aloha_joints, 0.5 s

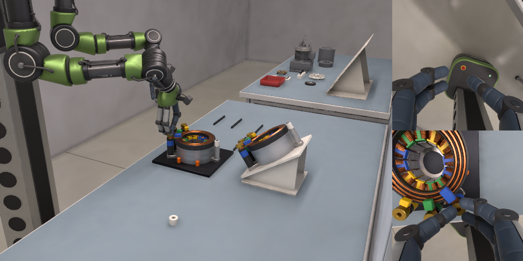R joints -4 -8 101 35 -72 118, 445 -136 906, 1 0 -100, -49 -87 0, 4, tips 0 -9 142, 12 11 145, -12 12 145. L joints 22 -14 105 40 -96 83, 362 258 892, 0 0 -100, 22 -98 0, 26, tips 0 22 146, 12 -21 147, -12 -21 147. Torso joints 782. Base. Camera 525 -1247 1365, 0 92 -38, 100 0 0
[0.384, -0.250, 1.827, 0.695, -1.682, 1.448, 0.20, 0.000, 0.022, 0.146, 0.012, -0.021, 0.147, -0.012, -0.021, 0.147, -0.070, -0.140, 1.768, 0.604, -1.253, 2.065, 0.03, 0.000, -0.009, 0.142, 0.012, 0.011, 0.145, -0.012, 0.012, 0.145, 0.782, 0.000, 0.000, 0.000]

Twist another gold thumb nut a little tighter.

[0.384, -0.250, 1.827, 0.695, -1.682, 1.448, 0.20, 0.000, 0.022, 0.146, 0.012, -0.021, 0.147, -0.012, -0.021, 0.147, -0.073, -0.139, 1.764, 0.602, -1.249, 2.068, 0.17, 0.000, -0.020, 0.146, 0.012, 0.019, 0.147, -0.012, 0.019, 0.146, 0.782, 0.000, 0.000, 0.000]
